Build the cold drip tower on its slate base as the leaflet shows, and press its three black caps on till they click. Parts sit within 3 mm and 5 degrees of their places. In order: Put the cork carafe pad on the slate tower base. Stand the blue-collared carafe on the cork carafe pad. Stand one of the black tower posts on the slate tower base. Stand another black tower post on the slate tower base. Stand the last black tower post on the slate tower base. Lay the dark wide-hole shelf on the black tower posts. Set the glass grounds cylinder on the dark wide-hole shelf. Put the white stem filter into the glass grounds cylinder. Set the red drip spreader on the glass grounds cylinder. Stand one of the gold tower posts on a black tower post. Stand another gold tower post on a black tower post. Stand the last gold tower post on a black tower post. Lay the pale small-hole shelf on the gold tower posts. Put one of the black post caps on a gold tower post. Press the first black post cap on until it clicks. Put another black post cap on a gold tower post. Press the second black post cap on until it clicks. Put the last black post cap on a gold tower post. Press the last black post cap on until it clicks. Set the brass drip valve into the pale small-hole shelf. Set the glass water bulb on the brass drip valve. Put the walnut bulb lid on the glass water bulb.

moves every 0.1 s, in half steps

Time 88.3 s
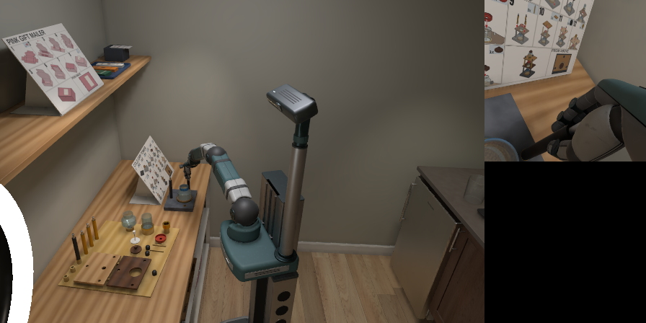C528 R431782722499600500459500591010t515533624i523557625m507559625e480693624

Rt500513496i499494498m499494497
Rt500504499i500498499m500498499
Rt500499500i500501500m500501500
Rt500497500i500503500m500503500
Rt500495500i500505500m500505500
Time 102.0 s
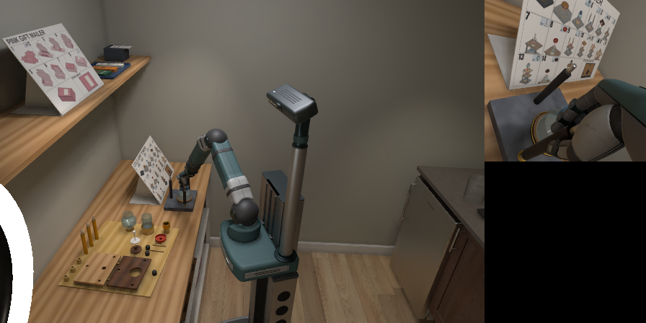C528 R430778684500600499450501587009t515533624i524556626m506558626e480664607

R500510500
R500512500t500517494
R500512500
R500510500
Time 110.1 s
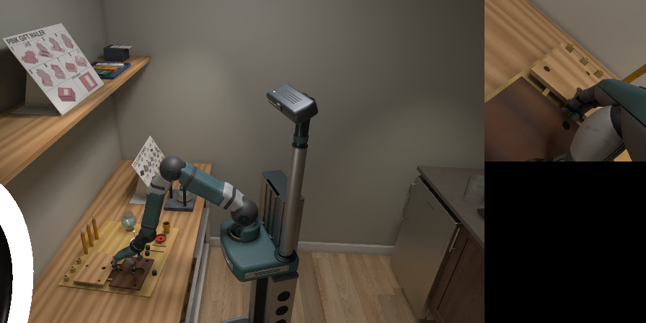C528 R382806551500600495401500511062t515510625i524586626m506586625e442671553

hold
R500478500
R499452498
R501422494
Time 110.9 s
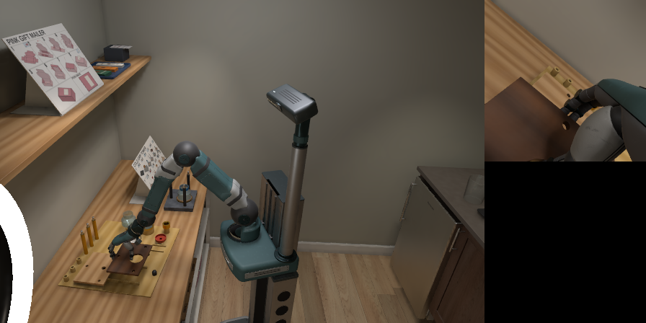C528 R383780548499600495400499509062t515510625i524586626m507586625e458653551

R503394488500498497500
R503400488500498497500
R503410488
R503434490500498500500
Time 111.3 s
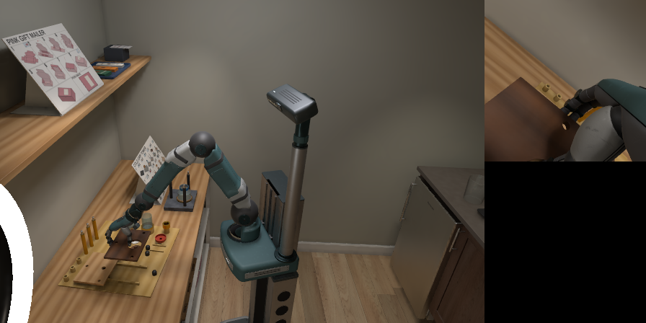C528 R384759546500600495400500508062t515510625i524586626m507586625e473642550

R501454494
R500478497
R499492498
hold
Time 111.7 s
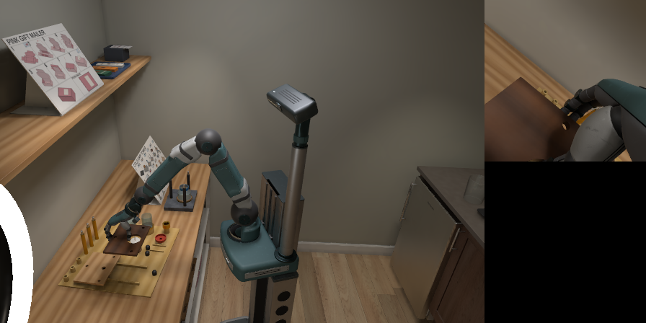C528 R384753545500600495400500507062t515510625i524586626m507586625e477640550

hold
hold
B500500502
B499500505
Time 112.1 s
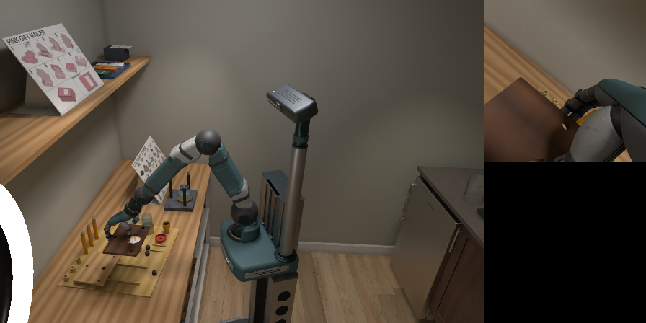C528 R384753545500600495400500507062t515510625i524586626m507586625e477640550

B498500508
B498500511
B498500514
B498500516
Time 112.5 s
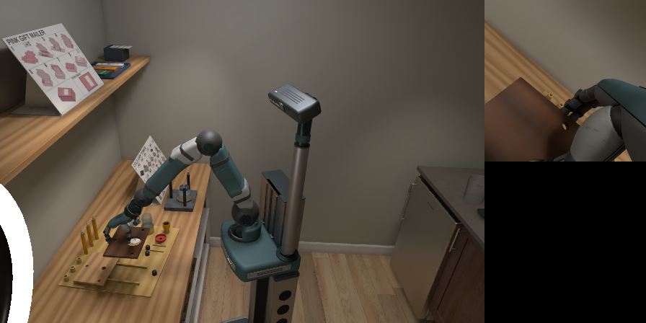C528 R385753540500600495400500503062t515510625i524586626m507586625e478640548

B497500517
B497500517
B497500516
B497500515
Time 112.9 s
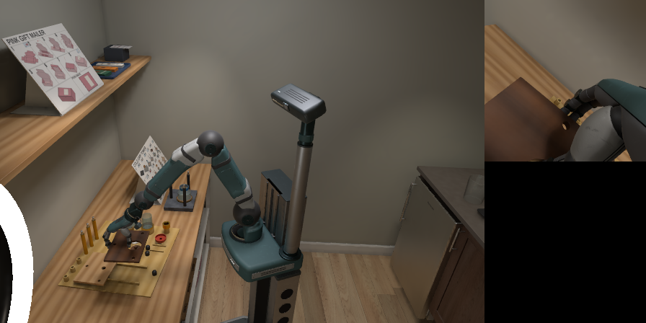C528 R387753534500600495400500498062t515510625i524586626m507586625e479640546

B497500513
B498500511
B499500508
B499500505
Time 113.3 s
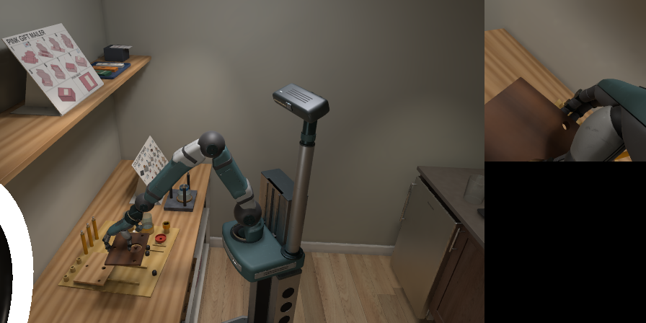C528 R389753530500600495400500496062t515510625i524586626m507586625e481640545

hold
hold
B500500501
hold
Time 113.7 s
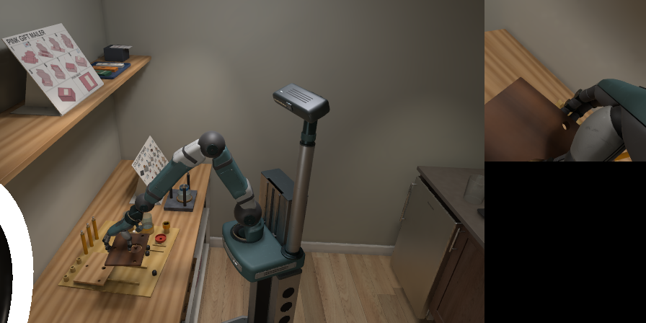C528 R389753529500600495400500495062t515510625i524586626m507586625e481640545

B500500502
B500500503
B499500504
B499500504
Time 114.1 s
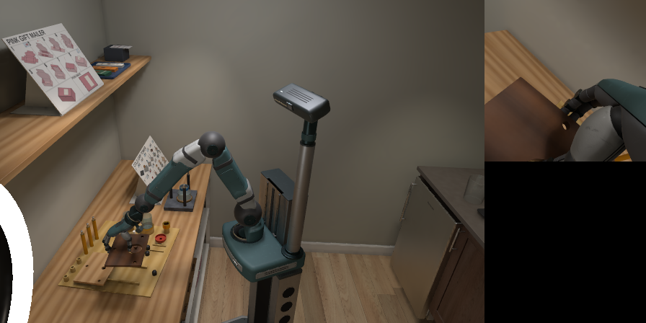C528 R389754528500600495400500494062t515510625i524586626m507586625e481640544

B499500505
B499500505
B499500506
B499500506
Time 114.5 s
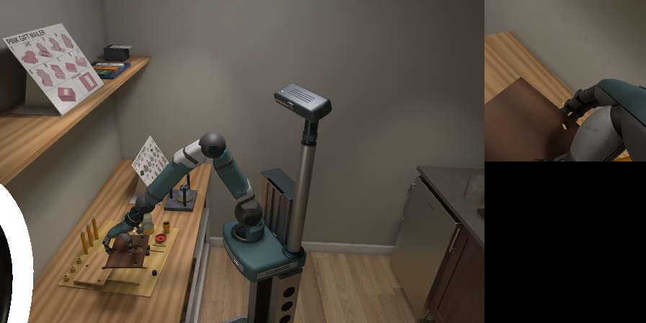C528 R390753526500600495400500493062t515510625i524586626m507586625e482640544

B499500507
B499500507
B499500507
B499500508
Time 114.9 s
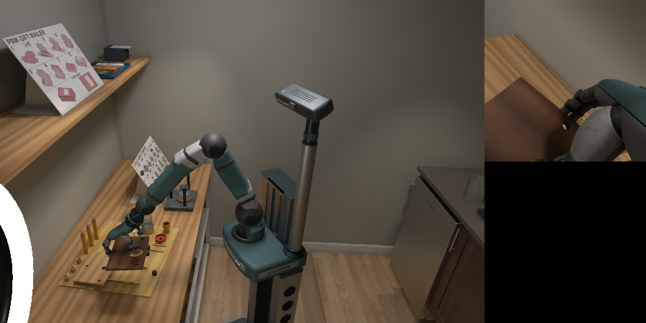C528 R391753523500600495400500491062t515510625i524586626m507586625e482640543

B499500508
B498500508
B498500508
B498500509
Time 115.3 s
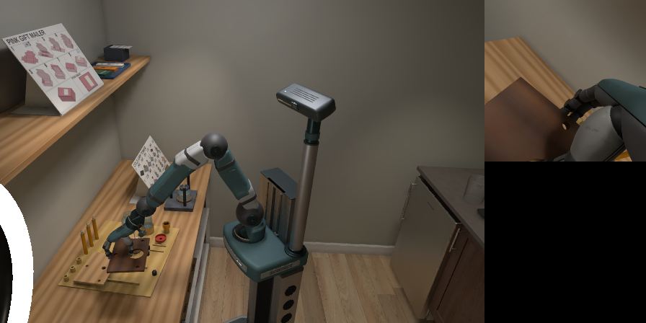C528 R393753520501600495401500488062t515510625i524586626m507586625e483640542

B499500509
B499500509
B498500509
B498500510
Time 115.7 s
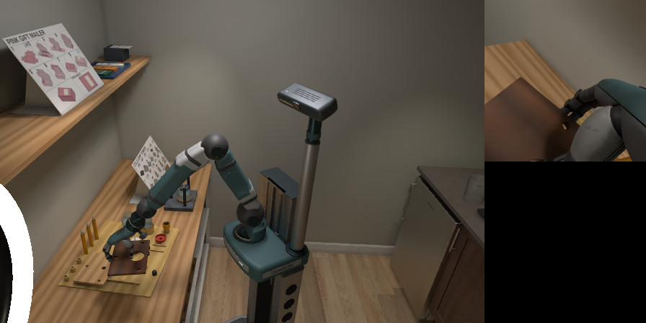C528 R394754517501600495401500485062t515510625i524586626m507586625e484640541

B498500510
B499500509
B499500509
B498500509
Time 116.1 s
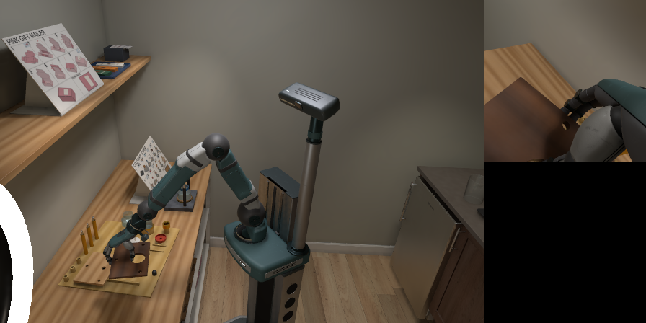C528 R396754513501600495402500483062t515510625i524586626m507586625e485640540

B498500509
B498500508
B499500508
B499500508
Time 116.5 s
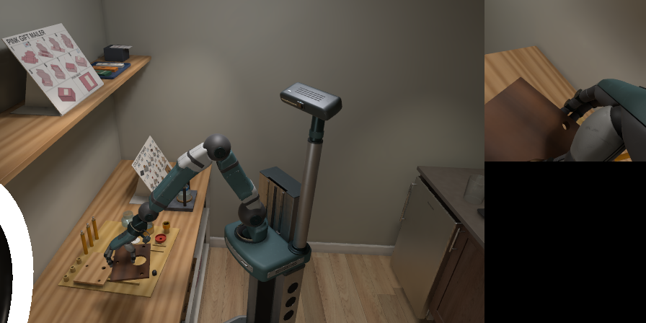C528 R398753510501600495402500480062t515510625i524586626m507586625e486640539

B499500508
B498500507
B499500507
B499500506
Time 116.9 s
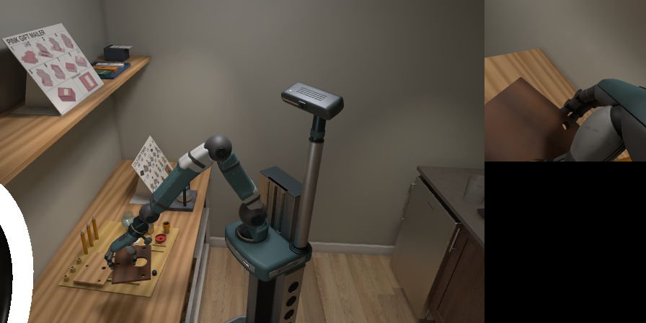C528 R399753507501600495402500478062t515510625i524586626m507586625e487640539

B499500506
B499500506
B499500505
B499500504
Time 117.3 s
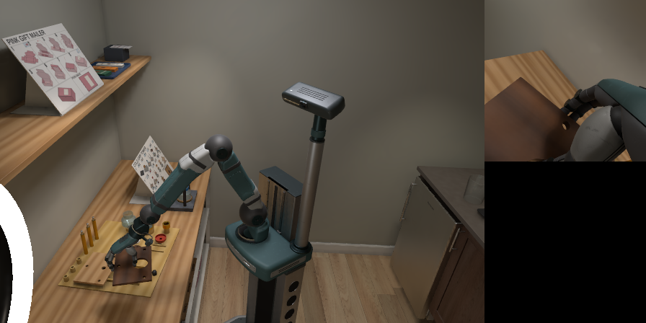C528 R400753506501600495403500477062t515510625i524586626m507586625e488640538

B499500504
B500500504
hold
B500500502
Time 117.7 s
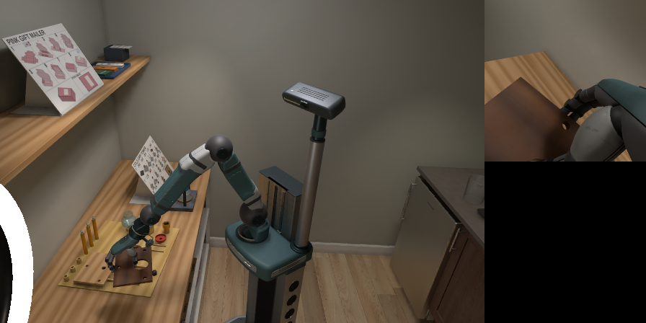C528 R401753504501600495403500476062t515510625i524586626m507586625e488640538

hold
hold
B499500501
B498500507
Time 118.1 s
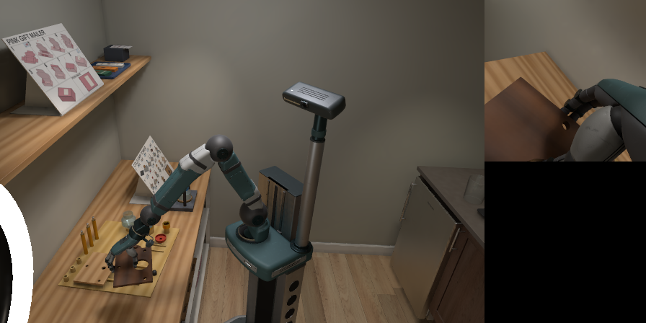C528 R401754504501600495403500475062t515510625i524586626m507586625e488640538

B497500517
B495500528
R502498499 B493500538
R502498499 B492500547
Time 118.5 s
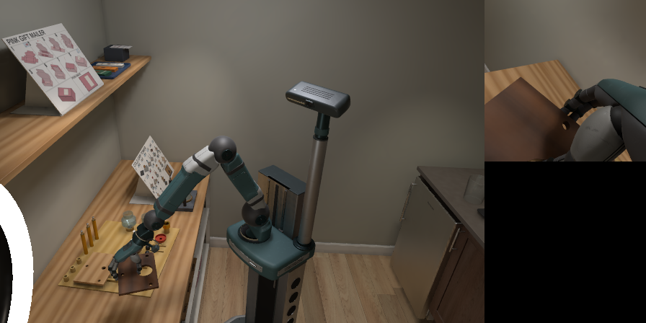C528 R409753493502600495406500467062t515510625i524586626m507586625e491640535

B491499556
R502500499 B489499563
B487499569
B487499574
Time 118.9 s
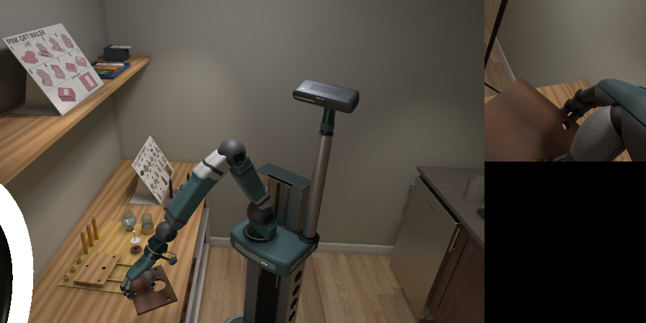C528 R427754473503600495414500449062t515510625i524586626m507586625e500640531

B486499578
R500500497502498499500 B486499581
B486499582
R500498500500500500500 B486499582
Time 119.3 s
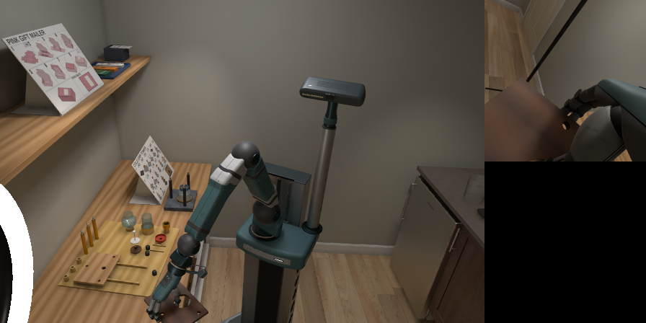C528 R455754454504600497429501430062t515510625i524586626m507586625e511640527

R500498500 B485499580
B486499577
B487499572
B488499566
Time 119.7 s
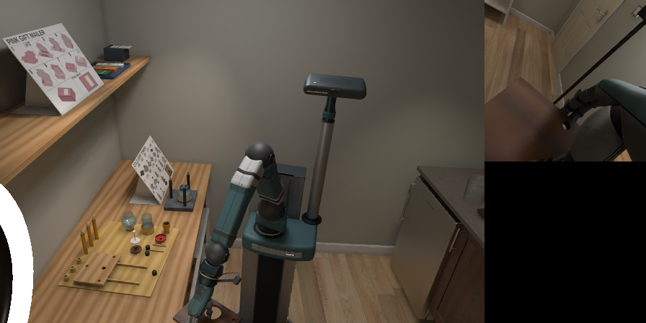C528 R484753442504600497446500416062t515510625i524586626m507586625e524640526

B490499559
R498500501 B491499552
B493499543
B494499532
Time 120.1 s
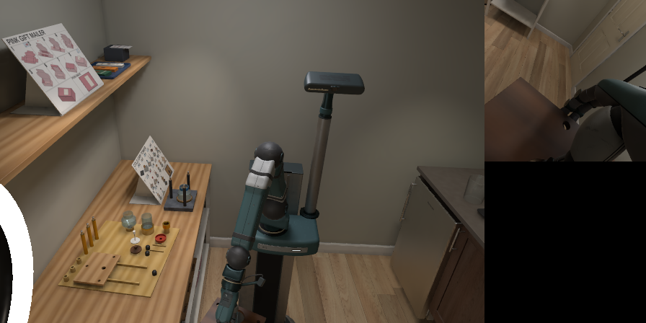C528 R504754439505600498459500409062t515510625i524586626m507586625e532640527

B496500522
R499498498 B498500512
R497498500 B498500504
B493500500
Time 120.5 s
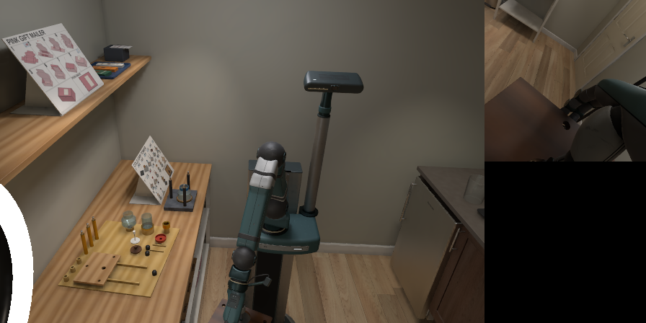C528 R508754438505600498462500408062t515510625i524586626m507586625e534640528

B486500499
B478500499
B470500499
B463500499
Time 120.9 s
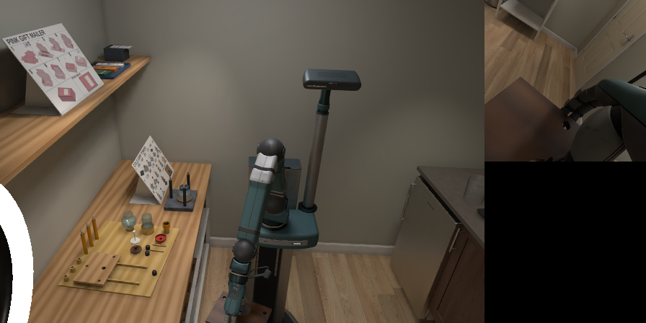C528 R509754448505600499462500408062t515510625i524586626m507586625e534640536

B456500499
B450500499
B444500499
B440500499
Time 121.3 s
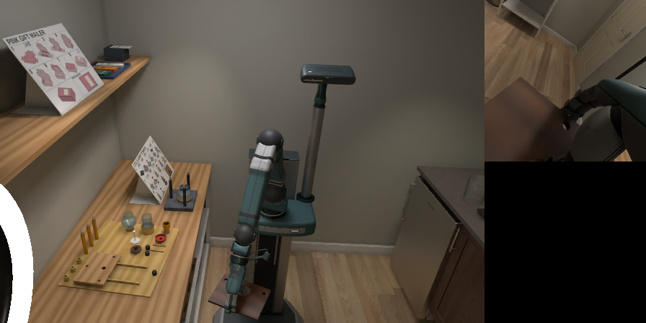C528 R509754470505600498462500408062t515510625i524586626m507586625e535640557

B436500499
B432500500
B429500500
B427500500
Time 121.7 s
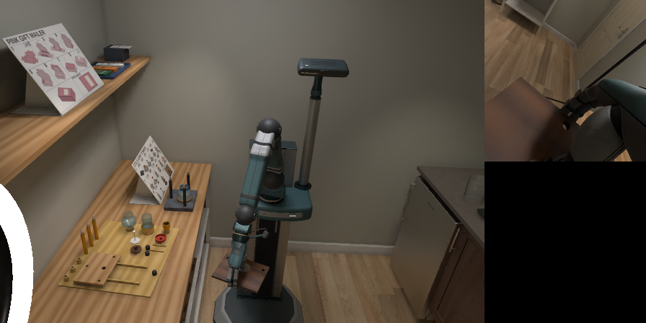C528 R510754496505600498461500408062t515510625i524586626m507586625e536640585

B427500500
B426500500
B427500499
B429500499
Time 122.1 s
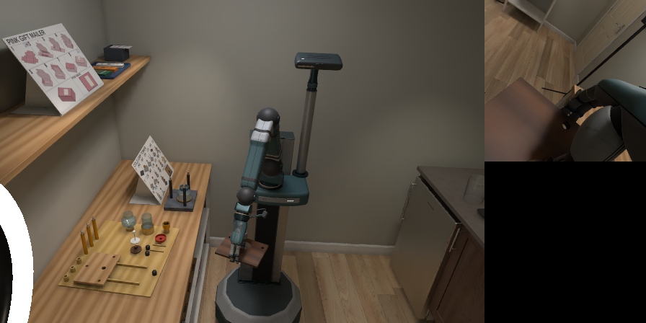C528 R511753527505600498461500408062t515510625i524586626m507586625e536640617

B431500500
B434500500
B438500500
B443500500
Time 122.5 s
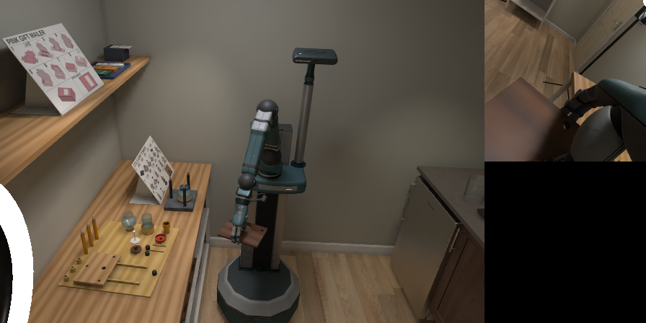C528 R511753559505600498461500408062t515510625i524586626m507586625e537640645

B447500500
B453500500
B460500500
B467500500
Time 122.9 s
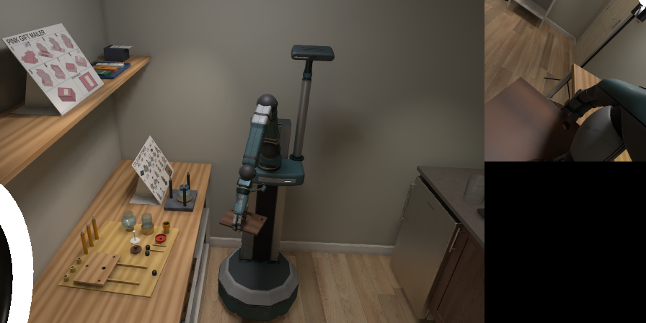C528 R512753576505600498461500408062t515510625i524586626m507586625e538640665

B474500499
B482500499
B490500500
B497500500
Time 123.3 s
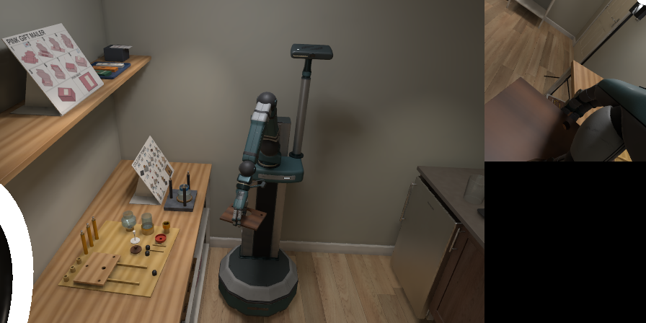C528 R512753585505600498461500408062t515510625i524586626m507586625e538640674

B500500495
Rt502529495m499485498 B501500487
B501500477
R498498501 B501500468
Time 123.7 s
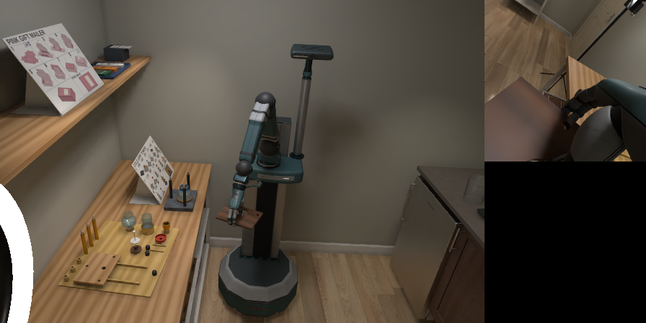C528 R505753586505600498457500410062t515510625i524586626m506586626e536640674

B501500460
R498500501 B501500453
B501500446
B502500440
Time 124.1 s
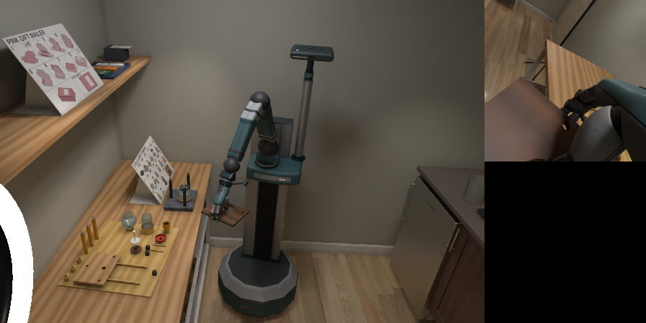C528 R486754594504600497444500417062t515510625i524586626m506586626e530640676

R498498501 B502500433
R498498501500502500500 B502500428
R498498501 B502500424
B502500421
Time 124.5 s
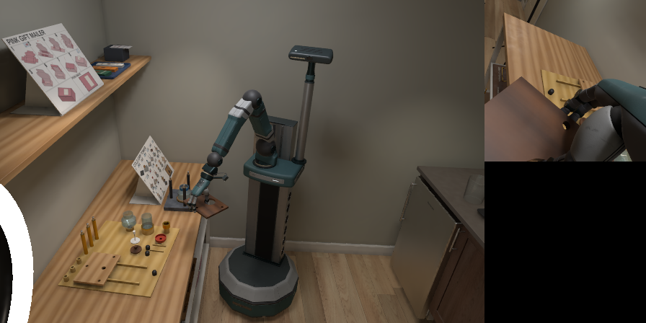C528 R459753610504600496427500432062t515510625i524586626m506586626e520640681

B502500418
B502500416
B503500416
B503500416
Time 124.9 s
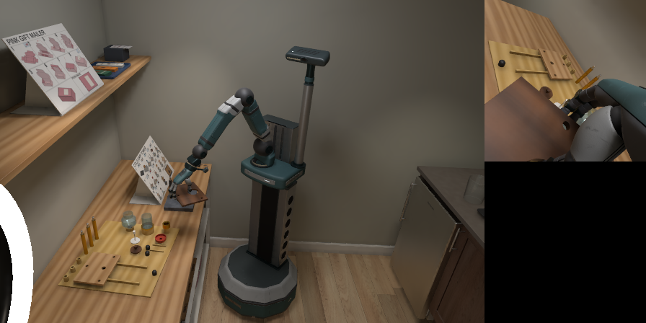C528 R437753632503600496414500449062t515510625i524586626m506586626e510640688

B503500416
B502500417
B502500421
B502500425
